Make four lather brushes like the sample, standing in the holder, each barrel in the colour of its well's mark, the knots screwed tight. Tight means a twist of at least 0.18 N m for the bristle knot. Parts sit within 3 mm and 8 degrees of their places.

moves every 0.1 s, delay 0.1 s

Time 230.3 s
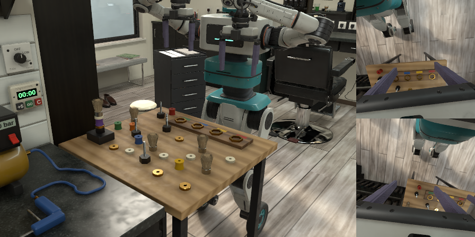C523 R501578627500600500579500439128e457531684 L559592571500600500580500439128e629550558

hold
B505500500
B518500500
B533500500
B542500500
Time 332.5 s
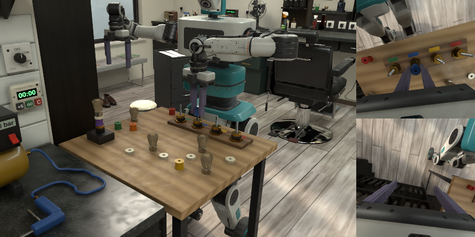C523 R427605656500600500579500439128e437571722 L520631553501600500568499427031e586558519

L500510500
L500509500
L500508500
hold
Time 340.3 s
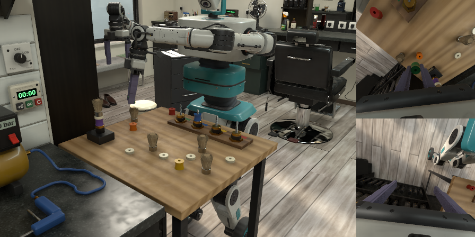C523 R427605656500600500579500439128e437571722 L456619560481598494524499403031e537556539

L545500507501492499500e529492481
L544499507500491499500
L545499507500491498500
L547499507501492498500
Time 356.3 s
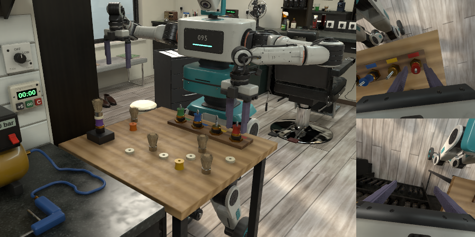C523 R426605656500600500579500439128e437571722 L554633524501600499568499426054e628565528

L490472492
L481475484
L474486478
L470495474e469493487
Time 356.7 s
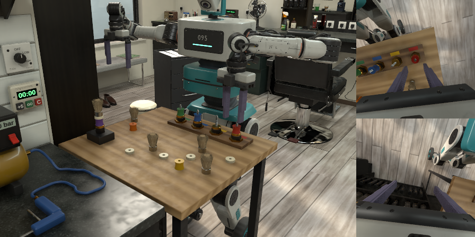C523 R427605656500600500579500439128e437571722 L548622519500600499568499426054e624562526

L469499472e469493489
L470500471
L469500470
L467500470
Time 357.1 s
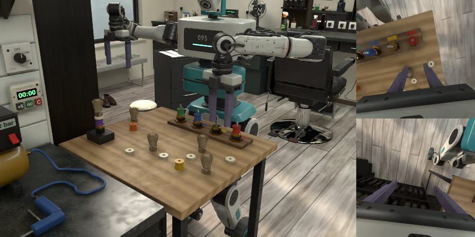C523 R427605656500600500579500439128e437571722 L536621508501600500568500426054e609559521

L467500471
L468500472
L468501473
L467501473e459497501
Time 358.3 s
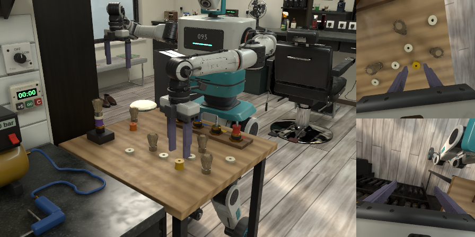C523 R427605656500600500579500439128e437570722 L502637479501600500568499426054e562566523

L500521500
L500512500
L500505499
hold
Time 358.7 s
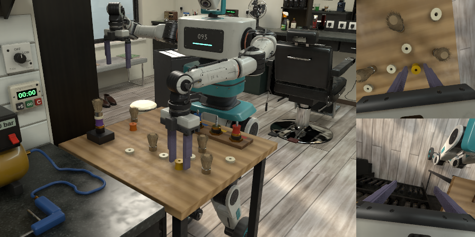C523 R426605656500600500579500439128e437570722 L502645479501600500568499426054e562571523

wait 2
L500502500
L500503499
L499504499
L499504500
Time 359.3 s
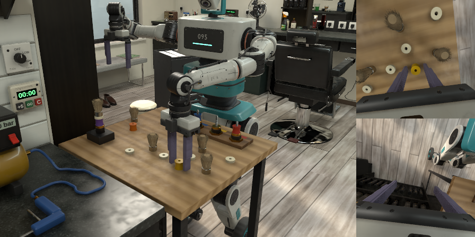C523 R427605656500600500579500439128e437570722 L502646479501600499568499426054e562572523

L499503500
hold
hold
L500500500500500500460
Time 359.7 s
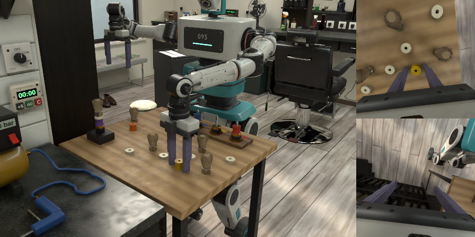C523 R427605656500600500579500439128e437570722 L502647478501600500568499426054e561573524

L500500500500500500460
L500500500500500500460
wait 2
L500500500500500500463
hold
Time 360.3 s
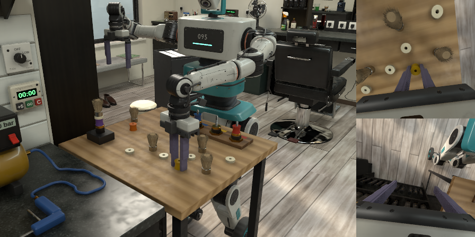C523 R427605656500600500579500439128e437570722 L502647479501600500568499426030e561573524

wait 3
L500495500
L500488500
L501477499
Re499500500 L501468499e502481499
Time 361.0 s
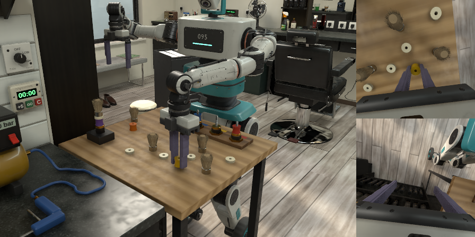C523 R426605656500600500579500439128e437570722 L502643478501600499568499426030e561571524

L500461500
L501458503
L505460510
L511467516
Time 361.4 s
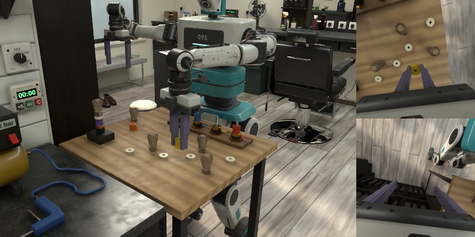C523 R426605656500600500579500439128e437570722 L502626479500600499568499426030e562563523

L515481525
L518493533e538494492
Re499501499 L521500537e539496494
L523501539e537498497
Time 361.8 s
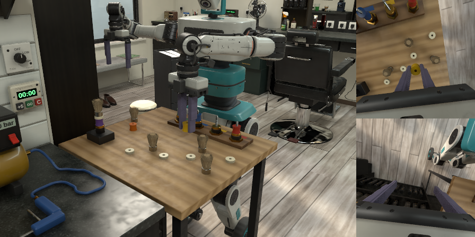C523 R426605656500600500579500439128e437570722 L508619489500600498568499426030e576558520

L524501540e534500498
L524500540e531499500
L523501540
L522503540
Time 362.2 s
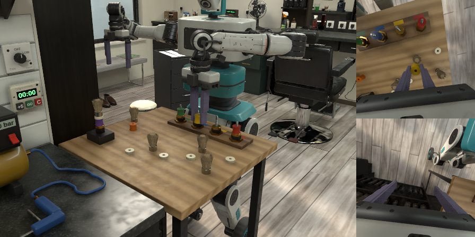C523 R427605656500600500579500439128e437571722 L520619508500600498568499426030e592557519

L522502538
L522501537
L522500537
L522501537
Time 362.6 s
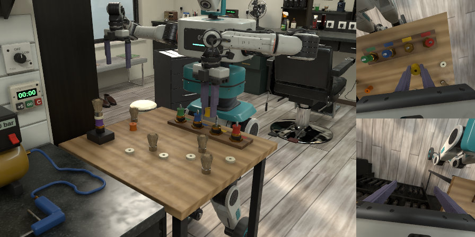C523 R427605656500600500579500439128e437571722 L529619525500600499568499426030e603558520

L519504533e515499503
L514507526
L507510515
L502511505
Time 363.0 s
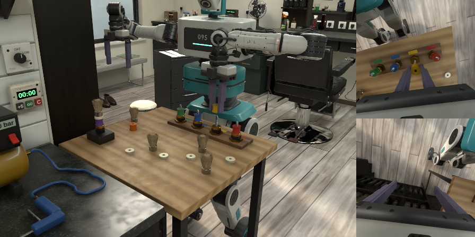C523 R427605656500600500579500439128e437571722 L536621537500600499567499426030e609558521

L500506501
hold
hold
L500502500
L500504500
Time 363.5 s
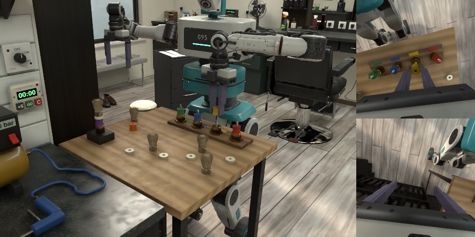C523 R427605656500600500579500439128e437571722 L537624539501600500568499426030e609559521

hold
hold
hold
L501502500
L501503500
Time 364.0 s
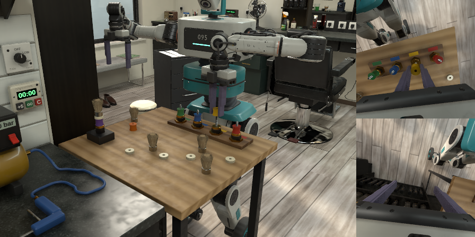C523 R426605656500600500579500439128e437571722 L537625539501600499568499426030e609560521

L500504500
L500505500
L500504500
L500503500
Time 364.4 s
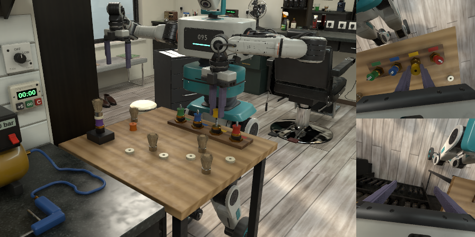C523 R426605656500600500579500439128e437571722 L537626538501600500568499426030e610560521

hold
hold
hold
L500502500
L500505499
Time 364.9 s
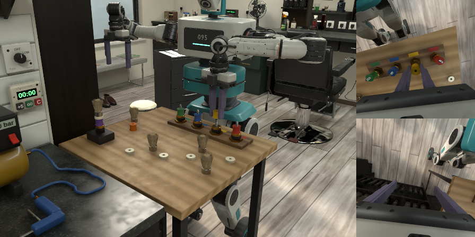C523 R426605656500600500579500439128e437571722 L537627539501600500568499426030e610561521

L500508500
L501509500
L501510500
L501510500
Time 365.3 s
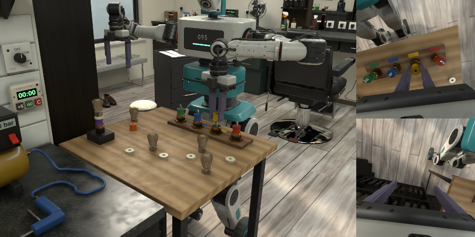C523 R426605656500600500579500439128e437571722 L537630538501600500568499426030e610562521

L500510500
L500509500
L500508500
L500506500
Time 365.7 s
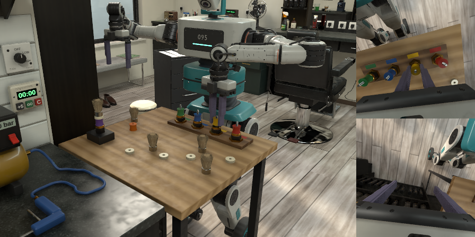C523 R426605656500600500579500439128e437571722 L537635538501600500568499426030e610564521

hold
hold
L500501500500500500524
hold
hold
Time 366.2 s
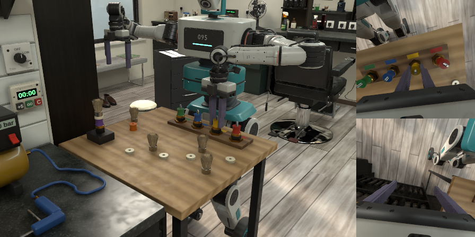C523 R427605656500600500579500439128e437571722 L537636538501600499568499426030e610565521

hold
hold
hold
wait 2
L500495501
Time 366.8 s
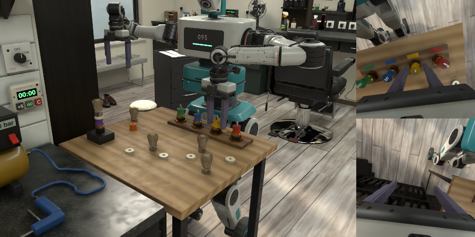C523 R426605656500600500579500439128e437571722 L537636538501600499568499426054e610565521

L500489502
L500479501
L500471498e502486501
L495469489500499500500e498485501
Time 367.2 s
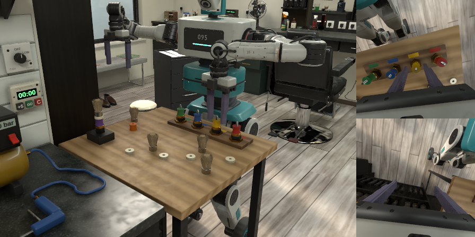C523 R426605656500600500579500439128e437571722 L537630539500600499567499426054e610563521

L489473480e492489499
L483484471500498500500e487495497
L480496465500497500500e484497497
L479502463
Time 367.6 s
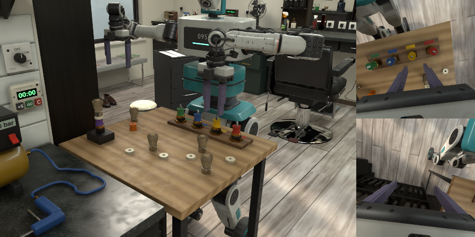C523 R427605656500600500579500439128e437570722 L532620529500600500569500428054e607558521

L478501462500498500500
L478501462
L478501462499498500500
L476501462499497501500
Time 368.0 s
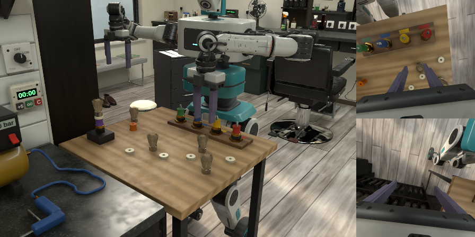C523 R426605656500600500579500439128e437571722 L524621514501600501571500430054e598558519

L476502464e473498499
L480511468498498500500
L483521472498498500500
L490533483
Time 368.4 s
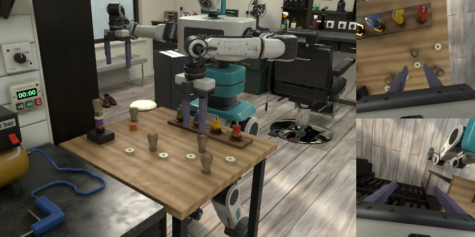C523 R427605656500600500579500439128e437570722 L513624498501600500574500432054e586559519

L496540494
L500539499
L499532501
L499522501
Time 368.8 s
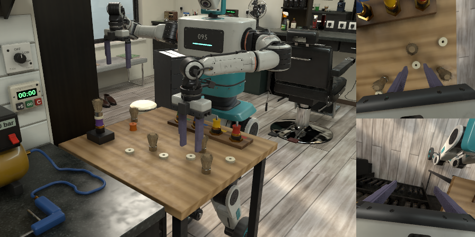C523 R427605656500600500579500439128e437570722 L511640495501600500574499433054e582566519

L499513500
L500506500
L500502500
hold
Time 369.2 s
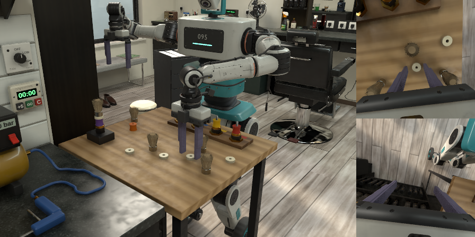C523 R427605656500600500579500439128e437570722 L511645495501600500574499433054e581569519

hold
L501502499
L502504498
L502505498e501498500
L502504498
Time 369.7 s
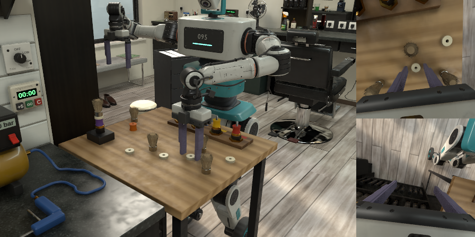C523 R427605656500600500579500439128e437570722 L511646494501600500574499433054e582570519

L501502499
hold
hold
L500500500500500500460
L500500500500500500460
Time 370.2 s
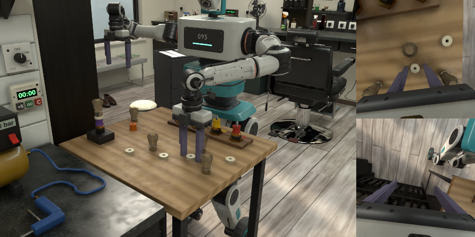C523 R427605656500600500579500439128e437570722 L512647494501600500574499433054e582569519

L500500500500500500460
L500500500500500500460
L500500500500500500490
L500500500500500500490
L500500500500500500490
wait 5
L500496500
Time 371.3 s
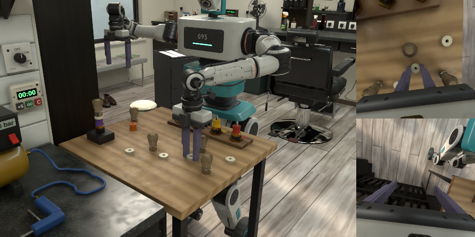C523 R426605656500600500579500439128e437570722 L512647494501600500574499433031e582569519

L500489500
L500478500
L500469500
L501462500
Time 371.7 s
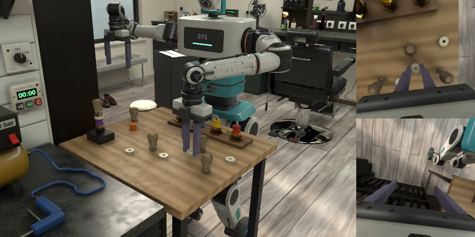C523 R426605656500600500579500439128e437570722 L512640494500600499574499433031e582567519

L502459502
L505462510
L509468519e513483501
L515481528500501500500e521488501
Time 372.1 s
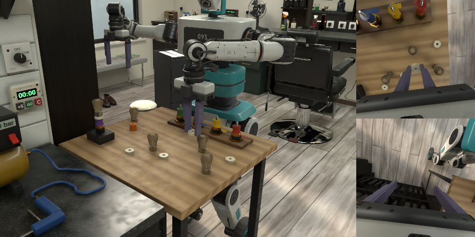C523 R426605656500600500579500439128e437570722 L513623497500600499574499433031e584561519

L521493536e527496501
L523500539e527500501
L522501539502501500500e524500502
L521502538
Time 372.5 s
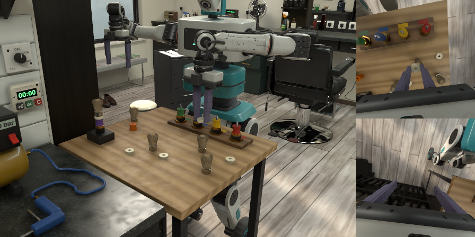C523 R426605656500600500579500439128e437571722 L522619512500600498573499432031e596557519

L520502538501501499500
L521500537
L522501537
L520503533501501500500
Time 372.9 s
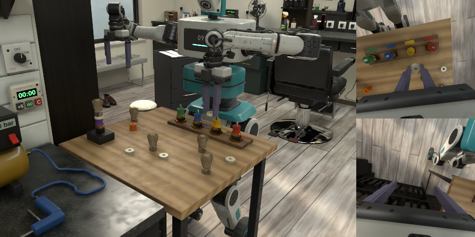C523 R426605656500600500579500439128e437571722 L531620529500600499572499431031e605558520

L515506527
L508508516
L502509506
L500506501
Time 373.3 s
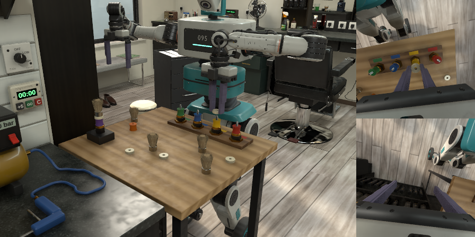C523 R427605656500600500579500439128e437571722 L537622538500600499572499430031e610559521

hold
L500500500
hold
L500501500
L500502500
L501502501
